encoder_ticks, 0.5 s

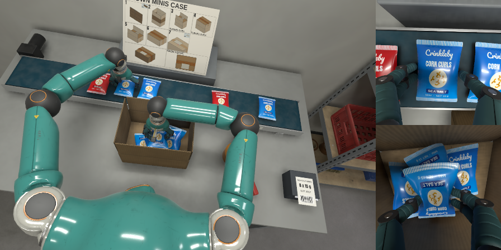R joints 108 38 -79 102 90 -85 -2, 437 6 861, -1 0 -100, 1 100 0, 54, tips 0 -39 146, 12 32 147, -12 32 147. L joints 103 49 -75 64 -96 76 -54, 682 198 864, 21 0 -98, -4 -100 -1, 81, tips 0 49 145, 12 -50 146, -12 -50 147. Torso joints 415. Base. Camera 43 -62 1745, 47 -6 -88, 10 -99 11
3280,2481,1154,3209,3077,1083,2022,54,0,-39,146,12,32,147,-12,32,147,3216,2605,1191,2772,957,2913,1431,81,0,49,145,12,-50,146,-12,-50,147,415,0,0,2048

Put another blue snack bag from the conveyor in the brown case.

3395,2518,1240,3185,3213,976,2003,83,0,-50,145,12,49,146,-12,49,147,3235,2613,1197,2777,966,2936,1431,62,0,44,146,12,-38,146,-12,-38,147,415,0,0,2048
